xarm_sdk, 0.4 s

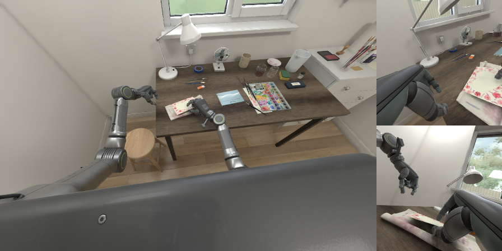R 679 -90 43, 52 54 -67, 67 23 70, 6, tips 18 38 148, 18 72 150, 8 52 88, -12 48 78, -25 46 71. L 739 134 84, 0 -39 -92, -96 24 -11, 18, tips 18 -31 148, 18 -81 149, 8 -52 88, -12 -48 78, -25 -46 71. Camera 123 -9 728, 51 -7 -86, -13 -99 0
right.set_servo_cartesian([679.5, -89.5, 42.9, 133.5, -14.0, 123.1])
right.set_gripper_position(44)
right.move_thumb(17.5, 38.5, 148.2)
right.move_index(18.3, 72.3, 149.6)
right.move_middle(7.5, 52.1, 88.1)
right.move_ring(-12.1, 48.1, 78.3)
right.move_little(-25.1, 46.1, 70.8)
left.set_servo_cartesian([738.5, 134.1, 83.8, -173.5, -21.8, -106.5])
left.set_gripper_position(132)
left.move_thumb(17.8, -30.7, 148.4)
left.move_index(18.2, -80.7, 149.4)
left.move_middle(7.8, -51.8, 88.3)
left.move_ring(-11.6, -48.0, 78.4)
left.move_little(-25.4, -46.4, 71.0)

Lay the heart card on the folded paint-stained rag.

right.set_servo_cartesian([662.8, -95.9, 45.3, 146.7, -17.1, 119.7])
right.set_gripper_position(83)
right.move_thumb(18.4, 34.0, 148.2)
right.move_index(18.2, 77.4, 149.5)
right.move_middle(7.4, 51.9, 87.5)
right.move_ring(-12.1, 48.1, 78.5)
right.move_little(-24.7, 46.2, 70.8)
left.set_servo_cartesian([738.3, 134.3, 83.9, -173.5, -21.8, -106.5])
left.set_gripper_position(135)
left.move_thumb(17.7, -30.8, 148.4)
left.move_index(18.0, -80.3, 149.4)
left.move_middle(7.7, -51.6, 88.3)
left.move_ring(-11.6, -48.0, 78.5)
left.move_little(-24.5, -46.2, 71.1)
